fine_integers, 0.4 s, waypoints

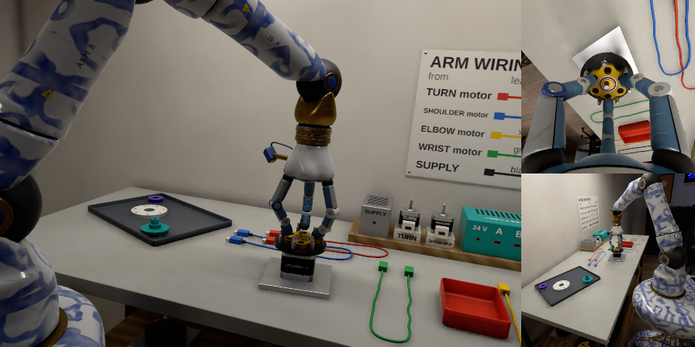R 289 -403 99, 0 2 -100, 31 -95 -2, 40, tips 0 -28 147, 24 14 146, -24 14 146. Base. Camera -427 -305 346, 98 -2 -21, -1 -100 6
28877,-40284,9882,-30849,-4888,-10,3976,0,-2821,14662,2427,1393,14637,-2372,1382,14624,0,0,0

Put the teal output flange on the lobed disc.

31814,-35469,12141,-30857,-4892,7,4396,0,-3026,14660,2624,1517,14636,-2576,1506,14623,29,21,0
